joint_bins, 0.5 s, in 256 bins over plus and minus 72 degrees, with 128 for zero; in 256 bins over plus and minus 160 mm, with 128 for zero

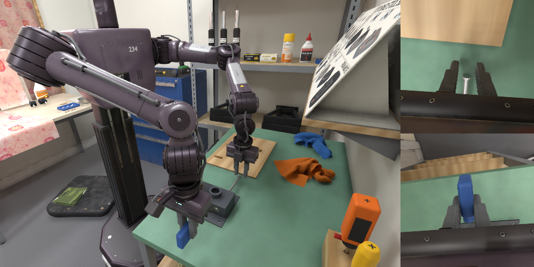R joints 99 16 -129 62 -61 23 -141, 607 -176 103, 0 -1 -100, -98 -19 0, 17. L joints 85 29 -113 76 -65 2 59, 538 179 35, 0 0 -100, 98 18 0, 26. Torso joints 732. Camera 873 -403 534, -61 66 -44, 74 67 -4

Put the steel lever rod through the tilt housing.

128 128 128 128 128 128 128 0 128 128 128 128 128 128 128 0 128
